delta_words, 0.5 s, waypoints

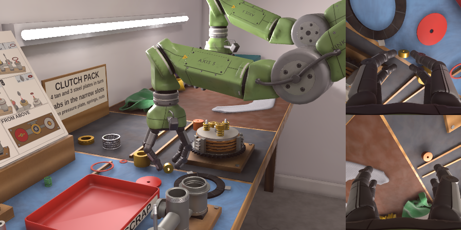R 145 250 1172, 0 100 0, -81 0 -59, 126, tips 18 -74 147, 18 74 146, -18 74 146, -18 -74 147. L -19 369 807, 0 100 0, -98 0 -19, 28, tips 18 22 147, 18 -22 147, -18 -23 146, -18 22 146. Base. Camera 391, 0 29 96, 100 1 0

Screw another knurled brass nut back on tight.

R right 0t500500500i500500500m500499501r500500500 L down 5 tipaway 0 close 22t500494500i500506499m500507500r500493500 B500500500
